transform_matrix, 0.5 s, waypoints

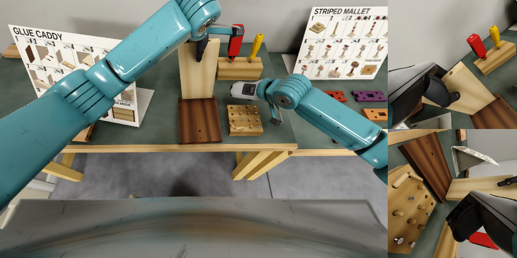R 533 -171 890, 60 -15 -79, 25 97 0, 0, tips 21 44 81, 18 48 125, 6 43 74. L 566 -14 1029, 4 -1 -100, -100 -8 -4, 15, tips 15 -34 122, 20 -63 124, 3 -64 124. Base. Head 0 62. Camera 119 0 1383, 47 0 -88, 0 -100 0
right matrix: -0.763 0.252 0.596 0.533 0.200 0.968 -0.154 -0.171 -0.615 0.002 -0.788 0.890; gripper: 0.000; thumb: 0.021 0.044 0.081; index: 0.018 0.048 0.125; middle: 0.006 0.043 0.074
left matrix: 0.078 -0.996 0.041 0.566 -0.997 -0.078 -0.007 -0.014 0.010 -0.040 -0.999 1.029; gripper: 0.015; thumb: 0.015 -0.034 0.122; index: 0.020 -0.063 0.124; middle: 0.003 -0.064 0.124
base: 0.000 0.000 0.000
head: -0.001 1.081

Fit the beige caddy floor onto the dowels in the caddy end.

right matrix: -0.763 0.252 0.595 0.533 0.200 0.968 -0.154 -0.171 -0.615 0.002 -0.789 0.889; index: 0.017 0.047 0.124
left matrix: 0.078 -0.996 0.038 0.567 -0.997 -0.078 -0.007 -0.015 0.010 -0.038 -0.999 1.028; gripper: 0.041; thumb: 0.015 -0.018 0.124; index: 0.021 -0.074 0.125; middle: 0.003 -0.075 0.125
